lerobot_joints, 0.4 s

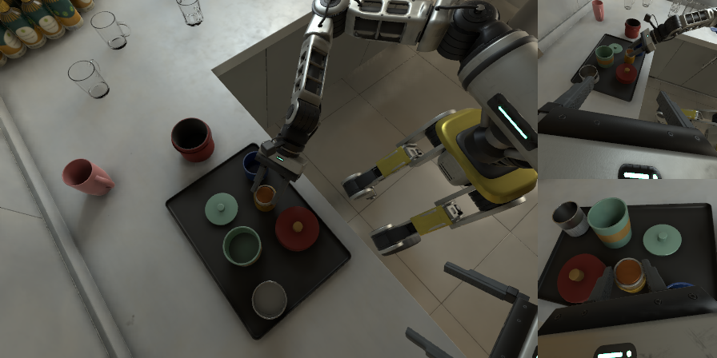R joints 78 47 -88 103 -124 41 33, 568 -112 875, 62 43 -66, 57 -82 0, 50. L joints 45 56 -7 117 -78 84 -19, 423 201 1078, 39 -74 -55, -90 -42 -7, 110. Torso joints 330. Camera 634 76 1505, -13 -33 -94, -92 39 -1
{"right_j1.pos": 78.1, "right_j2.pos": 47.3, "right_j3.pos": -87.9, "right_j4.pos": 102.9, "right_j5.pos": -123.6, "right_j6.pos": 41.2, "right_j7.pos": 33.1, "right_grip.pos": 45, "left_j1.pos": 45.3, "left_j2.pos": 55.5, "left_j3.pos": -6.6, "left_j4.pos": 117.3, "left_j5.pos": -77.7, "left_j6.pos": 84.3, "left_j7.pos": -18.6, "left_grip.pos": 100, "t1.pos": 330.3}

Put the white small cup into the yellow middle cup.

{"right_j1.pos": 78.0, "right_j2.pos": 47.3, "right_j3.pos": -88.2, "right_j4.pos": 102.8, "right_j5.pos": -123.7, "right_j6.pos": 40.9, "right_j7.pos": 33.2, "right_grip.pos": 36, "left_j1.pos": 45.4, "left_j2.pos": 55.5, "left_j3.pos": -6.6, "left_j4.pos": 117.3, "left_j5.pos": -77.7, "left_j6.pos": 84.3, "left_j7.pos": -18.6, "left_grip.pos": 100, "t1.pos": 329.8}
